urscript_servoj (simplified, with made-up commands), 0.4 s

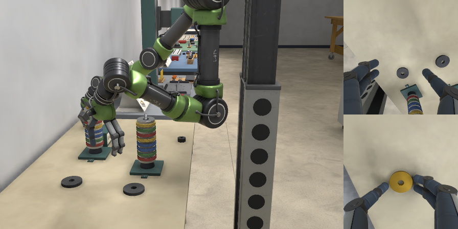R joints 20 36 35 18 -33 153, 681 -425 23, 0 0 -100, -100 9 0, 51, tips 0 -34 145, 12 34 146, -12 34 147. L joints 36 -8 130 38 -102 126, 381 355 222, 0 -1 -100, 84 -55 0, 90, tips 0 54 145, 12 -53 146, -12 -53 147. Torso joints 732. Base. Camera 82 1358 631, 9 -95 -29, -100 -9 -1
right: servoj([0.3576, 0.6353, 0.6048, 0.3101, -0.5828, 2.6749])
right: rq_move(152)
right: set_thumb([0.000, -0.034, 0.145])
right: set_index([0.012, 0.034, 0.146])
right: set_middle([-0.012, 0.034, 0.147])
left: servoj([0.6314, -0.1384, 2.2665, 0.6689, -1.7846, 2.1965])
left: rq_move(73)
left: set_thumb([0.000, 0.054, 0.145])
left: set_index([0.012, -0.053, 0.146])
left: set_middle([-0.012, -0.053, 0.147])
set_torso([0.732])
set_base([0.000, 0.000, 0.0000])

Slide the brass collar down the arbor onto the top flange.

right: rq_move(182)
right: set_thumb([0.000, -0.026, 0.145])
right: set_index([0.012, 0.026, 0.147])
right: set_middle([-0.012, 0.026, 0.147])
left: rq_move(74)
set_base([0.000, 0.000, 0.0002])
